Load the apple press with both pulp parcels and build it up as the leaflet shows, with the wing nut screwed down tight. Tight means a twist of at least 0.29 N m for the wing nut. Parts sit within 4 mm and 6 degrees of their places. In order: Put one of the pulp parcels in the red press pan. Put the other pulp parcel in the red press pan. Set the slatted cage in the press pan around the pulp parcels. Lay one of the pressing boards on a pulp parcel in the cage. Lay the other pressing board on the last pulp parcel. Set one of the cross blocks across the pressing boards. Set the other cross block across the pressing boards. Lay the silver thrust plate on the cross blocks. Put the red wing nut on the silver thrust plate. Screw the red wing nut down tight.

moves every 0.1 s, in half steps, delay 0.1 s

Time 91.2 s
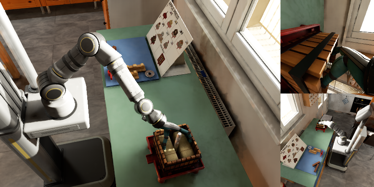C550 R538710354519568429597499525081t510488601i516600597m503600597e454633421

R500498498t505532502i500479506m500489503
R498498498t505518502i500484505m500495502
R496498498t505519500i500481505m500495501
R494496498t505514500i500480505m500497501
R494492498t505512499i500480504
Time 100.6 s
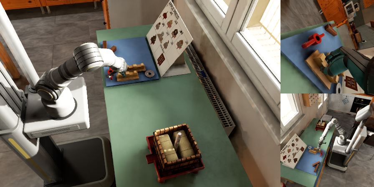C550 R477733478527596504483500599015t513526604i517553605m503554605e454630399

R500494500
R498488498
R500478498
R502468494
R504450492
R505438488
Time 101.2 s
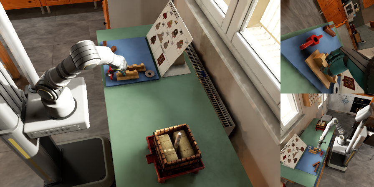C550 R477730478527596504483500599015t513526604i518553605m503554605e452628399

R505450490
hold
hold
hold
hold
R502490494500504500500
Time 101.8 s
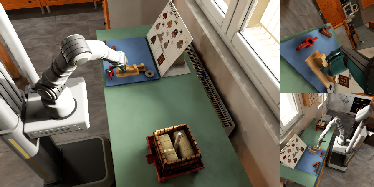C550 R477722477527596504483500599015t513526604i518553605m503554605e445622399

R505480486500508500500
R509466479500514500500
R514458471500518500500
R522450461498524500500e438464506
R531448452498530500500e431464512
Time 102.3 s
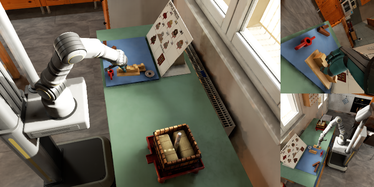C550 R479716473527596502491500600015t513526604i518553605m503554605e437617398

R541448446498532500500e431468516
R548450443500532500500e439474518
R552454441500532500500e447480519
R552456441498532498500e455484519
R554462439498534498500
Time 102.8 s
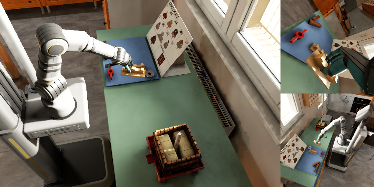C550 R489706461527596495515501599015t513526604i518553605m503554605e424612402

R556466437498534498500
R560470435500532500500
R560472435500532500500
R560474435498532500500
R558476435498534498500
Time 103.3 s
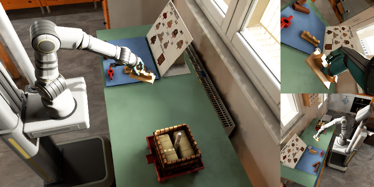C550 R500700449525596489536501593015t513526604i518553605m503554605e421611402

R558478433498534498500
R558482433498534498500
R556484433498532500500
R556486431498532500500
R554486431498532498500
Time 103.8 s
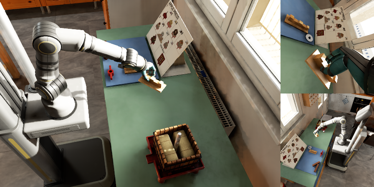C550 R513695435522596482558502581015t513526604i518553605m503554605e424612401

R554486429498532498500
R554486429498534498500
R554488427498534500500
R554488427500534498500
R553490423500532498500
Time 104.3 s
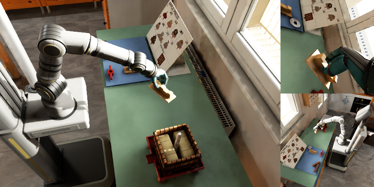C550 R525693420517596476576503565015t513526604i518553605m503554605e429613400

R549490421498532498500i500490497m501493497
R547494423498532500500
R541494422498532500500
R539496420498532498500
R535494420498532498500
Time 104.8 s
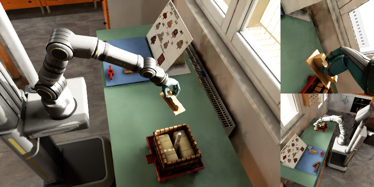C550 R537691401510595472591503542015t513526604i518553605m504554605e436617399

R531496422498532498500
R522498433498522500500
R515500447
R513502449
R514504441
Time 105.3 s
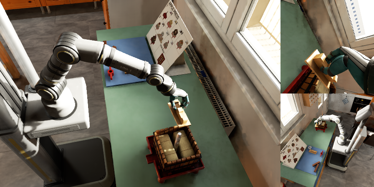C550 R542691388506595470596503526015t513526604i518553605m504554605e440619398

R515506423500500498500
R515510409
R514510409
R513508419
R510504438
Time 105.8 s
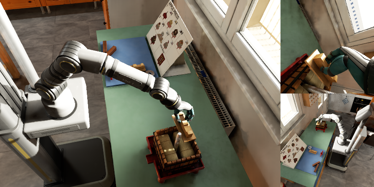C550 R545692371506595470596502526015t513526604i518553605m504554605e444623390

R507504454
R506502474
R503500488
hold
hold
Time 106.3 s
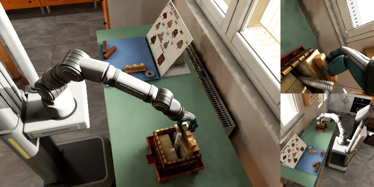C550 R547693362506595470596502526015t513526604i518553605m504554605e446627385

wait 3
R500498502
hold
Rt502516495
R500500502
hold
hold
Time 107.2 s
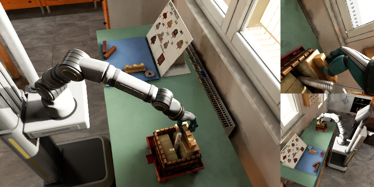C550 R547693362506595470596502526015t513526604i518553605m504554605e446626385

R500502498
R498504494500502498500
R498508492
R496508492
R496514496
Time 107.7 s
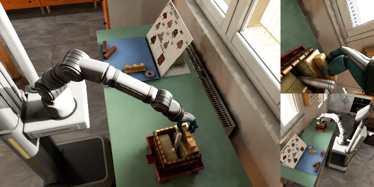C550 R547694361507595470597501525015t514526604i518553605m504554605e446626385

R496518498
R498522498
R500520498
R500522500
R500522502
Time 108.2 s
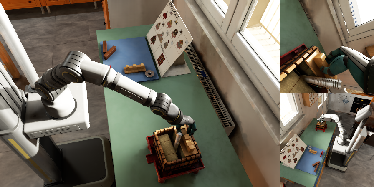C550 R547698361507595470597501525015t514526604i518553605m504554605e446627384

R500518502
R500512500
R502508500
R502506500
R502506500
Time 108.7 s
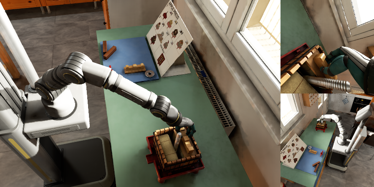C550 R547702361507595470597501525015t514526604i518553605m504554605e447628383

R500506500
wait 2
R500502498
R500504498t502512497i499492498m500495498
Rt500504499i500497499m500498499
Rt500499500i500501500m500501500
Rt500499500m500501500
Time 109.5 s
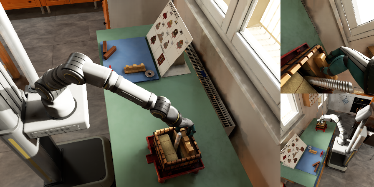C550 R547703361507595470597501525017t514524604i518554605m504554605e448629383

Rt500498500i500502500m500502500
Rt500498500i500502500m500502500
Rt500497500i500504500m500504500
Rt500497500i500503500
hold
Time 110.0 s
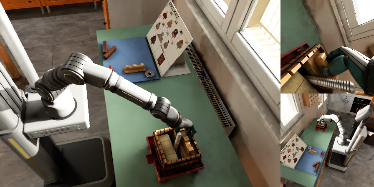C550 R547703361507595470597501525024t513522604i518558605m504558605e448629383

Rt500498500i500501500
hold
Rm499501500
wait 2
Rt499499500
R498492504
R498484508
R497470512
R497458518
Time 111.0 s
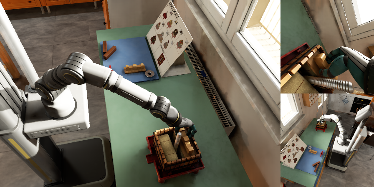C550 R546702361507595470597501525028t513519604i518559605m503560605e447628384

R494442532
R491432544
R492446536
hold
hold
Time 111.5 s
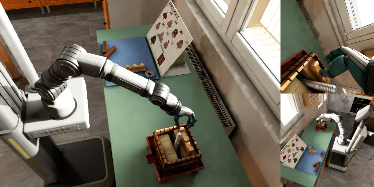C550 R545691368507595470597501526028t512519604i518559605m503560605e443623388

hold
hold
R497496512500496500500t500496500i499505500m500504500
R492492526500492498500
R487486545500486498500
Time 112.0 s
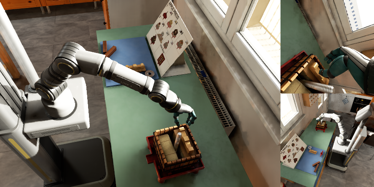C550 R544689370508595470596501527034t512516604i518563605m503563605e442622389

R480486561498482498500i500501500
R471486578498476498500
R464490594498472498500
R462492604498468498500
R463494608498466498500
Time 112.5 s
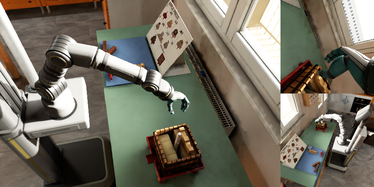C550 R539687385514594470591499542036t512515604i518564605m503564605e436618392

R464498606498466498500
R460504604500468498500
R458508602500468498500
R458510602500468498500
R458510602498466498500
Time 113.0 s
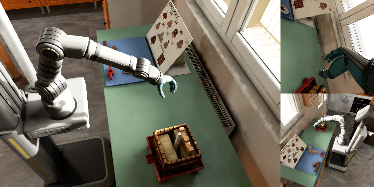C550 R530687408523594474578498563037t512515604i518564605m503564605e428614396

R458512604498466498500
R456514604498466498500
R456518604500468498500
R458520602500468498500
R458522602500468498500
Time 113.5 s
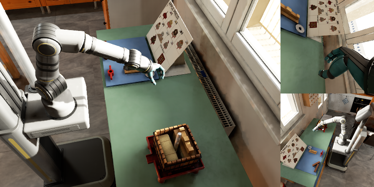C550 R520690430531593479560498580037t512515604i518564605m503564605e424612400

R456526600498466498500
R454526599498466496500
R452528597498466496500
R454530597500468498500
R454536597500466498500
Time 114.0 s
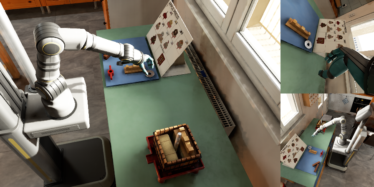C550 R510696452538591486539498592037t512515604i518564605m503564605e425612401

R456540596498466498500
R456544592498466496500
R457544588498468498500
R457546586500468498500
R457548584498468498500
